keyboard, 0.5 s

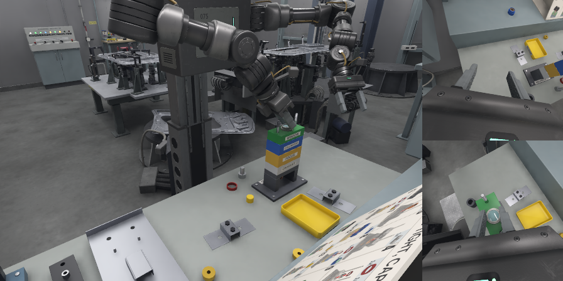R 224 297 705, 58 79 21, 35 0 -94, 28. L 498 310 854, 9 70 -71, -99 0 -13, 66. Base. Camera 528, -1 45 89, 100 2 0

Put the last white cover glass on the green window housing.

R> a1 z15
